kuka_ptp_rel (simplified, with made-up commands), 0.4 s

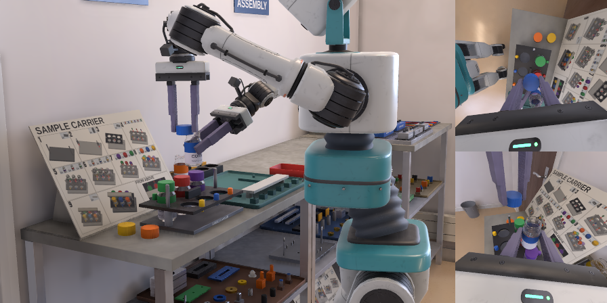R joints 102 68 -110 137 48 -28 45, 456 -86 182, 57 65 -50, 75 -66 0, 46. L joints 117 8 -97 77 117 -94 161, 452 -4 247, -1 1 -100, 100 5 -1, 42. Torso joints 358. Base. Camera -61 1422 446, 27 -95 -17, -96 -27 -2

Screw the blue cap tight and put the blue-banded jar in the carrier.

R: PTP_REL {A1 0.15, A2 -0.15, A3 0.07, A4 0.02, A5 0.16, A6 -0.18, A7 0.06}
R: GRIP(36.2)
L: PTP_REL {A1 0.11, A2 -12.84, A3 -0.22, A4 -14.69, A5 1.20, A6 -0.74, A7 4.05}
L: GRIP(32.3)
